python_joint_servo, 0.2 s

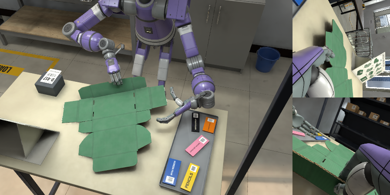R joints 74 52 -65 135 19 -55 66, 464 -40 904, 24 34 -91, 87 34 36, 0, tips 15 39 124, 18 51 124, 5 51 124, -12 50 121. L joints 60 26 9 65 97 -85 42, 587 224 947, -11 -98 17, -85 18 50, 96, tips 15 36 106, 21 -129 107, 4 -130 108, -12 -131 105. Torso joints 390. Base. Camera 1414 398 1916, -64 -20 -74, -28 96 -2
right.servo_j([1.285, 0.914, -1.130, 2.355, 0.339, -0.967, 1.149])
right.gripper.move(0.000)
right.move_thumb(0.015, 0.039, 0.124)
right.move_index(0.018, 0.051, 0.124)
right.move_middle(0.005, 0.051, 0.124)
right.move_ring(-0.012, 0.050, 0.121)
left.servo_j([1.054, 0.455, 0.150, 1.129, 1.694, -1.485, 0.730])
left.gripper.move(0.096)
left.move_thumb(0.015, 0.036, 0.106)
left.move_index(0.021, -0.129, 0.107)
left.move_middle(0.004, -0.130, 0.108)
left.move_ring(-0.012, -0.131, 0.105)
torso.move(0.390)
base.move(0.000, 0.000, 0.000)

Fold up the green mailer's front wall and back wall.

right.servo_j([1.284, 0.948, -1.114, 2.357, 0.372, -0.929, 1.154])
right.move_thumb(0.018, 0.069, 0.108)
right.move_index(0.020, 0.034, 0.116)
right.move_middle(0.005, 0.043, 0.120)
right.move_ring(-0.012, 0.046, 0.120)
left.servo_j([0.997, 0.445, 0.176, 1.216, 1.696, -1.429, 0.909])
left.move_ring(-0.013, -0.131, 0.104)
